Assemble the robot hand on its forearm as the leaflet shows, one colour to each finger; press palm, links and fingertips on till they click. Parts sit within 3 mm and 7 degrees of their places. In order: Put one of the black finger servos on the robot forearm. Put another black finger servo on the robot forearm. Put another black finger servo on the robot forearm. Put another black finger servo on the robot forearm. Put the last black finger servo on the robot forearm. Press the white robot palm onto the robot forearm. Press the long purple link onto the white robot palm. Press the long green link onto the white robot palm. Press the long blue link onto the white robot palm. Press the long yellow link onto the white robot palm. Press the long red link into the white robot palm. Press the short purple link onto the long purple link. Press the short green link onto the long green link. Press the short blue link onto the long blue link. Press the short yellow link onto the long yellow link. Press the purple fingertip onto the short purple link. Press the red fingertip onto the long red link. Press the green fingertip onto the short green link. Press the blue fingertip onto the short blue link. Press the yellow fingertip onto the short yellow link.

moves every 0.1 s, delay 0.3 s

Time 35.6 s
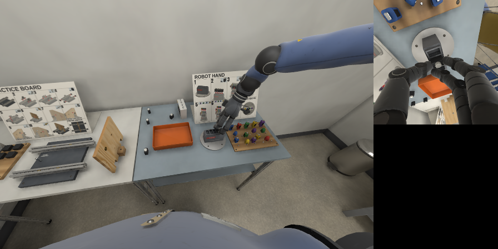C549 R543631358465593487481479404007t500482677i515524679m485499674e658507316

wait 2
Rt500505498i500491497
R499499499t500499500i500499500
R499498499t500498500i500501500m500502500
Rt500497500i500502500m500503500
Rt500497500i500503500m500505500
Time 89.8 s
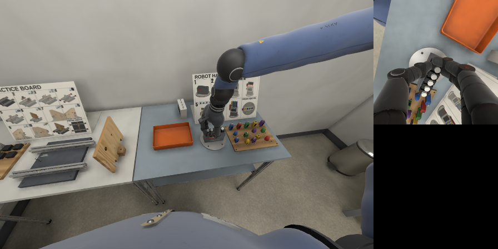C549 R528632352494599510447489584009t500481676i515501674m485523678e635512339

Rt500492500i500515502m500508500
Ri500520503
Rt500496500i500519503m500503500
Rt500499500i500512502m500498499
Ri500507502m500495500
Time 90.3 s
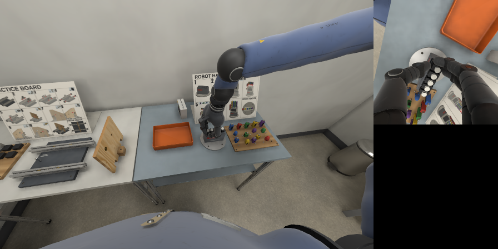C549 R528632352494599510447489584024t500474676i515510675m485530678e635512339

hold
R498499499
Ri500501500
hold
hold
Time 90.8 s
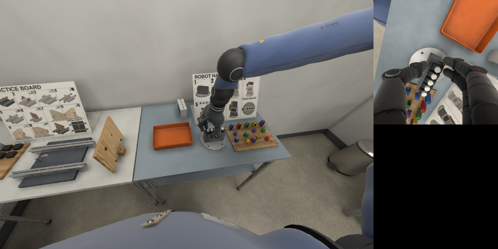C549 R528632352494599510447489584034t500471676i515526678m485528678e635512339

R499490499
R499481499
R497478499500498499500
R494480499500495499500t500496500i500505500m500505500
R488487499500490500500t500488500i500513500m500512500
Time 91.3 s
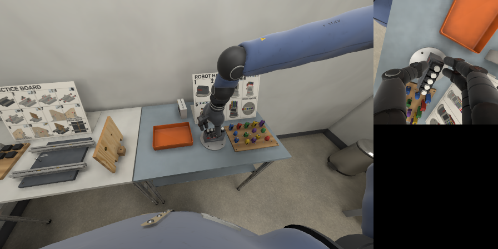C549 R528629352494599510447488584034t500471676i515527678m485527678e635511339

R484494499499485500500i500512500m500512500e493498504
R484496499499482500500e491497504
R484496499500481500500
R485497500500481500500
R486498500500482500500
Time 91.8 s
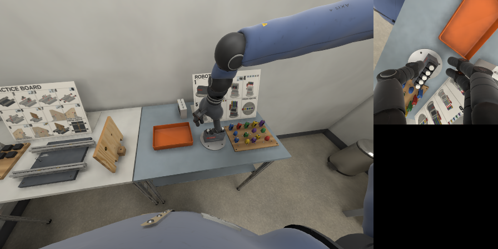C549 R522622352493599507430490570056t500460676i515539678m485539678e631505339

R486498500500482500500
R486498501500481500500
R486497501500482500500e490497504
R485497501500482500500
R485498501500481500500
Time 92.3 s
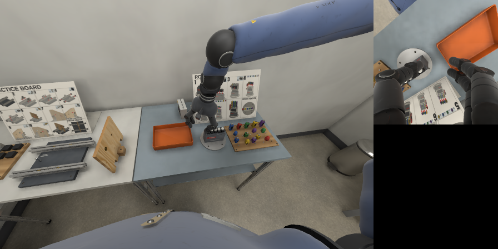C549 R515621352491599505411490544058t500459676i515540678m485540678e626505342

R486498502500481500500
R486498502500482499500
R486498502500482499500
R485497503501482500500e488497504
R486497503501482500500e488496504
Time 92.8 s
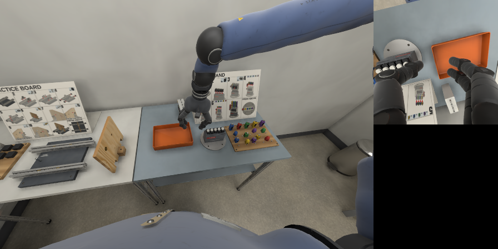C549 R508620353491600501401491510058t500459676i515540678m485540678e620504345

R486498504500482500500e488498505
R486498505500481500500e487498505
R486498505500481500500
R487497505501482500500
R487497505501482500500
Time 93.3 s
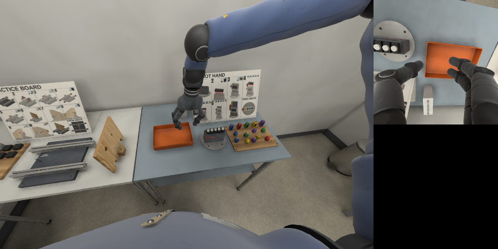C549 R500620356492600497405492471058t500459676i515540678m485540678e609501349

R487497506500482500500
R488498506500482500500e485495503
R489498507501481500500
R489497507501481500500
R489498507501482500500
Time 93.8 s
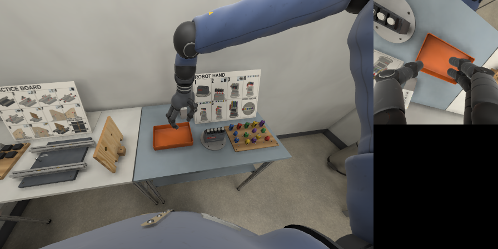C549 R494619359494600495419492442058t500459676i515540678m485540678e603500351

R490498508501482500500
R491498509501482499500
R491497509501482499500
R491497509501482500500e487493500
R492498509501482500500e488494500
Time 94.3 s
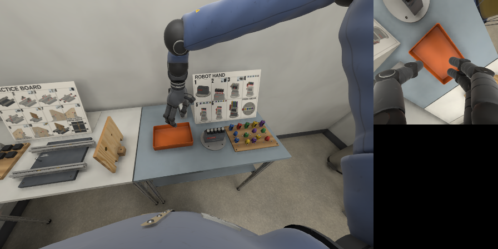C549 R489618364496600494445493417058t500459676i515540678m485540678e595496352

R494498510501482500500e488494500
R494498511500481500500e488494500
R494498511500481500500
R495498511501482500500
R495498511501482500500
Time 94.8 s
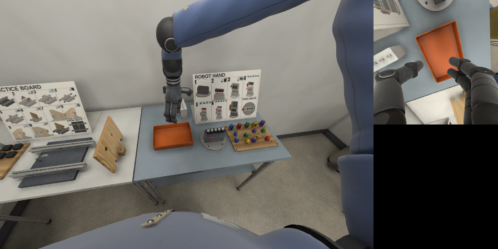C549 R485618370499600493481493402058t500459676i515540678m485540678e585492352

R496498511501482500500
R497498511501482500500
R497498512501481500500e490493498
R497498512501481501500e490493497
R498498513501482501500
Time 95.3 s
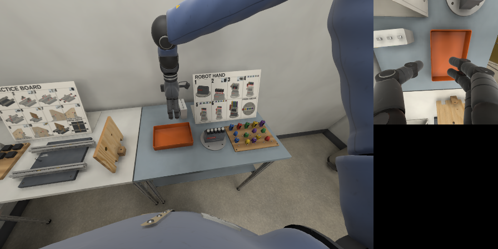C549 R483617376501600494513494401058t500459676i515540678m485540678e580489352

R500499512501482500500
R500499512501482500500
R500499512501483500500
R500499507501490500500
R500499501501497500500
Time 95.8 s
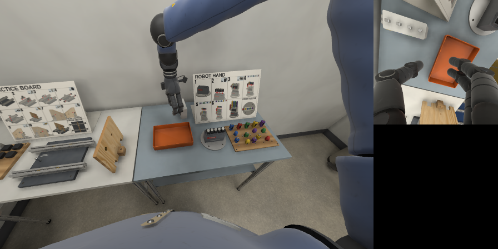C549 R483616384502600495550495414058t500459676i515540678m485540678e574484350

hold
R499498499
hold
hold
R500500505500492500500
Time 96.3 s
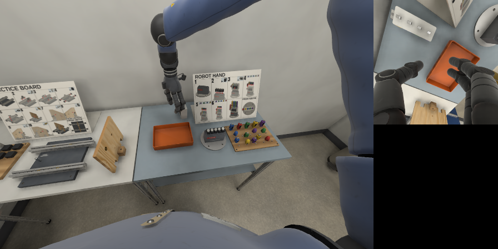C549 R483616386503600496558496419058t500459676i515540678m485540678e573484350

R501500511500484500500
R501499513500482500500
R502499512500481501500e493495498
R503500512501481501500
R503500512501482501500
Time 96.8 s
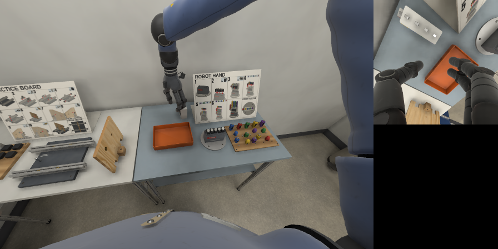C549 R484616390503600497570495429058t500459676i515540678m485540678e572483349

R503500512501482500500
R503500512501481500500
R503501511501481501500
R504501510500482501500
R505501511500482500500
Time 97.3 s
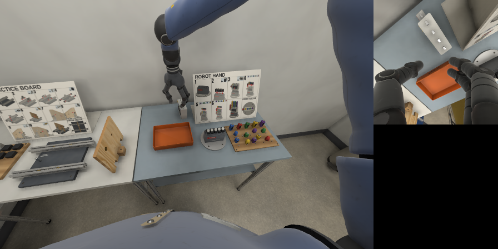C549 R486617397503600498591496458058t500459676i515540678m485540678e568480348

R504502512501482500500
R505503512501482501500e494498499
R506504511501482501500e496499500
R507505512501482500500e502508505
R507508512500483500500e506516510
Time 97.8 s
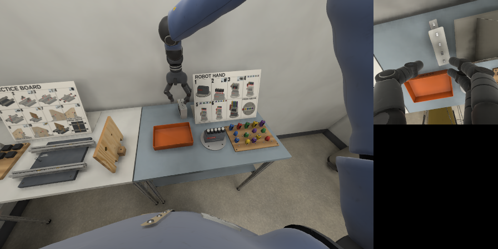C549 R489619404503600499600497496058t500459676i515540678m485540678e566478346

R505512510500488501500e506517510
R502512506501492501500e506517510
R501506502501496500500e504513507
hold
R499499499
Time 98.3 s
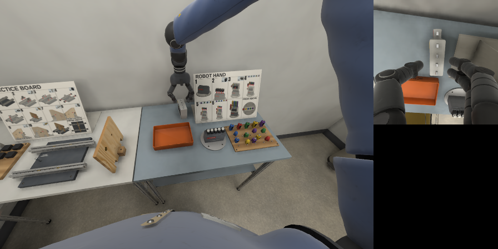C549 R493624410502600500598498522058t500459676i515540678m485540678e567482349

R499499499
R499500499
R499505499
R500510499
R500513500
R500514500
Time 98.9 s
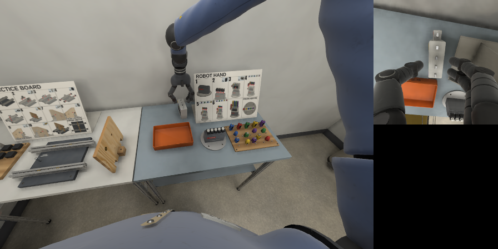C549 R493625411502600501597498524058t500459676i515540678m485540678e569484350

R499513499
R499510498
R499506499
R499503499
R499501499
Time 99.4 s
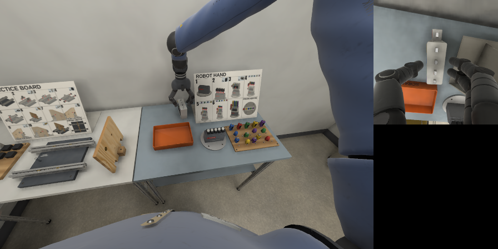C549 R493632411502600500597498524058t500459676i515540678m485540678e568489353

hold
Rt500504501i500496500m500495500
Ri500495500
Rt500505500i500495500m500494500
Rt500506500i500495500m500494500
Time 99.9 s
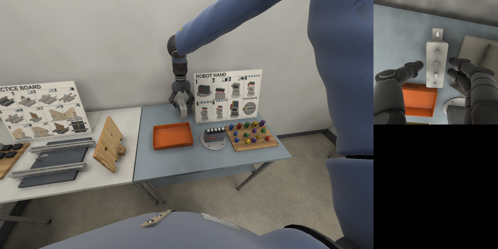C549 R493635411502600501597498524058t500459676i515540678m485540678e568490354

Rt500506500i500495500m500494500
Rt500505500i500495500m500494500
Rt500506500i500495500m500494500
Rt500501500i500495500m500499500
Rt500505498i500497499m500496498
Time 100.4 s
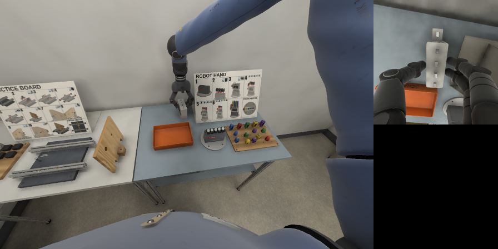C549 R493635411502600501597498524041t500468677i515532678m485531678e568490354

Rt500514495i500491497m500489496
Rt500522492i500485495m500482494
Rt500524491i500482494m500481494
hold
hold
R499491499500501500500i500483495
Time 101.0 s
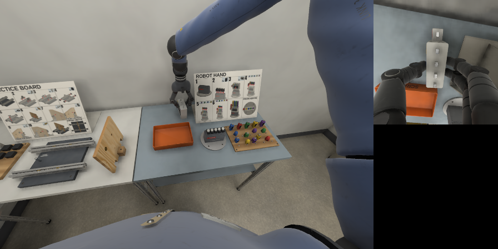C549 R493635411502600501597498524036t500470676i515529678m485529678e568490354

R498483497500503500500
R496480493500508500500
R495481488500513499500
R494485486499516499500
R494488486499518500500
R495490487500519500500
